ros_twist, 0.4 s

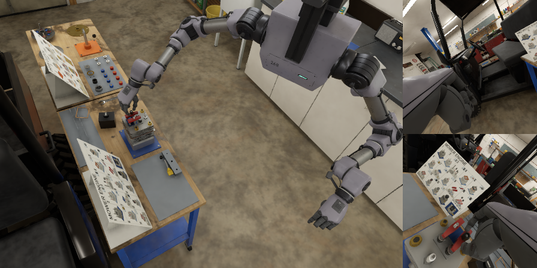R 417 -584 220, -2 -1 -100, 100 -8 -2, 13, tips 15 27 124, 22 66 126, 5 44 74, -11 40 66, -27 38 60. L 435 358 280, 32 -14 -94, -94 9 -34, 0, tips 21 -44 80, 20 -47 125, 5 -44 74, -11 -40 66, -27 -37 60. Base. Camera 1036 167 1256, -55 -30 -78, -57 81 9

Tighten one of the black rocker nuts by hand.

right_twist: {linear: {x: 0.004, y: -0.002, z: 0.000}, angular: {x: -0.01, y: 0.00, z: 1.32}}
right_gripper: {position: 0.013}
right_thumb: {thumb_x: 0.000, thumb_y: 0.000, thumb_z: 0.000}
right_index: {index_x: 0.000, index_y: 0.000, index_z: 0.000}
right_middle: {middle_x: 0.000, middle_y: 0.000, middle_z: 0.000}
right_ring: {ring_x: 0.000, ring_y: 0.000, ring_z: 0.000}
right_little: {little_x: 0.000, little_y: 0.000, little_z: 0.000}
left_twist: {linear: {x: 0.000, y: 0.000, z: 0.000}, angular: {x: 0.00, y: 0.00, z: 0.00}}
left_gripper: {position: 0.000}
left_thumb: {thumb_x: 0.000, thumb_y: 0.000, thumb_z: 0.000}
left_index: {index_x: 0.000, index_y: 0.000, index_z: 0.000}
left_middle: {middle_x: 0.000, middle_y: 0.000, middle_z: 0.000}
left_ring: {ring_x: 0.000, ring_y: 0.000, ring_z: 0.000}
left_little: {little_x: 0.000, little_y: 0.000, little_z: 0.000}
cmd_vel: {linear: {x: 0.000, y: 0.000}, angular: {z: 0.000}}
